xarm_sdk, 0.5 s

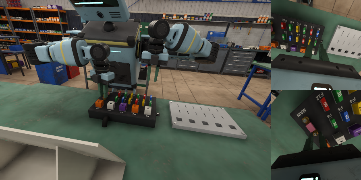R 402 61 74, 0 0 -100, 36 93 0, 20. L 360 291 171, 0 0 -100, 0 100 0, 21. Base. Camera 905 290 371, -89 -12 -44, -16 98 6
right.set_servo_cartesian([402.4, 60.5, 73.8, -179.9, 0.2, 158.7])
right.set_gripper_position(151)
left.set_servo_cartesian([359.6, 291.2, 170.7, 180.0, -0.2, 179.9])
left.set_gripper_position(161)
base.move(0.0, 0.0, 0.0)

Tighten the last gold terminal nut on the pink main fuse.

right.set_servo_cartesian([401.3, 65.3, 73.9, -179.9, 0.2, 202.5])
left.set_servo_cartesian([359.5, 291.2, 170.7, 180.0, -0.2, 179.8])
left.set_gripper_position(157)
base.move(-0.1, 0.1, 0.0)
